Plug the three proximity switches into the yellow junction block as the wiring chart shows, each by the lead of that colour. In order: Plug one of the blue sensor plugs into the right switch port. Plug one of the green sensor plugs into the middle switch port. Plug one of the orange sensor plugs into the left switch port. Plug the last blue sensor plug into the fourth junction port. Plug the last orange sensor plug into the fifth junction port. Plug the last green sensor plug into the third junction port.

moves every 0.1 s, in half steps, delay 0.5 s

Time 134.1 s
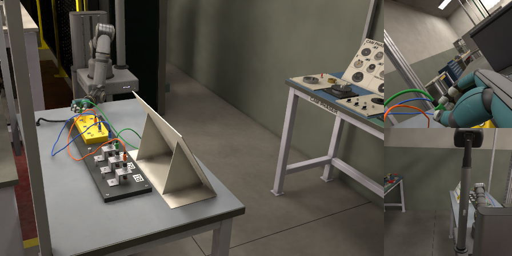C526 R386684662534507406408482465007t514529604i518550605m504548606e399616746

R500508498
R498508500t501509497i500495499m500494497
R498506500
hold
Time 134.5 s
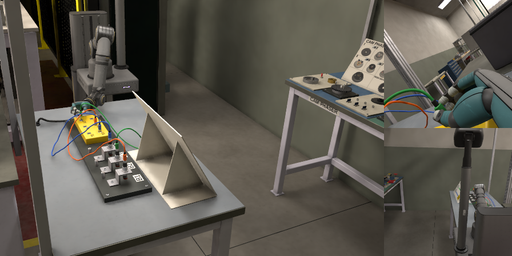C526 R385687660534507406408482465007t514529604i518550605m504548606e399619745

R500504500
hold
hold
hold
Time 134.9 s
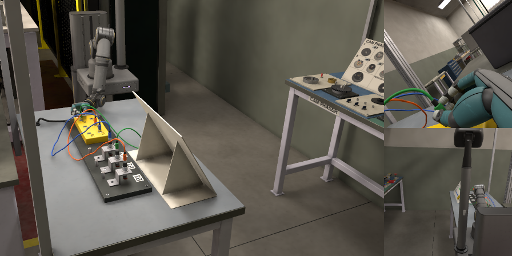C526 R385688660534507406408482465007t514529604i518550605m503547605e399620744

R500500502507500496500
R499500504513500493500
R499500506516500490500
R499500506516500490500
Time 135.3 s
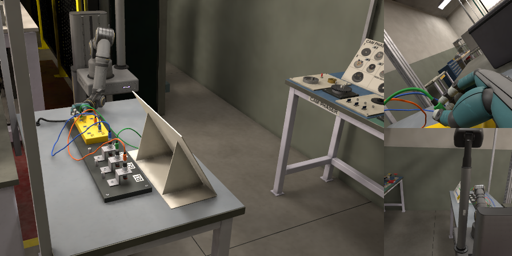C526 R385688660534507406408482465007t515529604i518550605m503547605e399620744

R499500506t499509498
hold
R500502502
R500502500
hold
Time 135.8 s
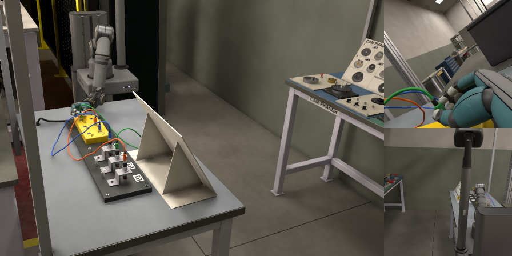C526 R385688661534511407408487464007t515529604i518550605m503548606e399617745

Rt499511496i499494498m501493497
R500502500502500500500t500518493i499489496m501490495
Rt500520492i499488495
Rt500520491i499487494m500489494
